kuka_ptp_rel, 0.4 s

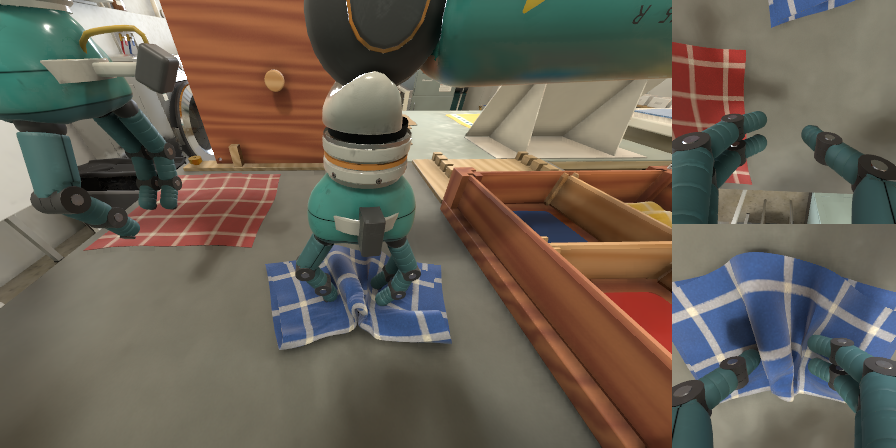R joints 76 33 -75 110 -110 89 -4, 352 -22 20, 0 -1 -100, 9 -100 1, 41, tips 0 -30 145, 12 29 147, -12 29 147. L joints 97 70 -92 123 -89 71 -107, 382 197 111, 0 0 -100, -100 -2 0, 30, tips 0 24 145, 12 -23 147, -12 -23 146. Torso joints 474. Base. Head 0 38. Camera 194 0 239, 79 0 -62, 0 -100 0

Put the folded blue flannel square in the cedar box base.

R: GRIP(25.9)
R: SET_thumb({thumb_x 0.0, thumb_y 6.3, thumb_z 0.0})
R: SET_index({index_x 0.0, index_y -6.0, index_z 0.0})
R: SET_middle({middle_x 0.0, middle_y -6.0, middle_z 0.0})
L: GRIP(29.9)
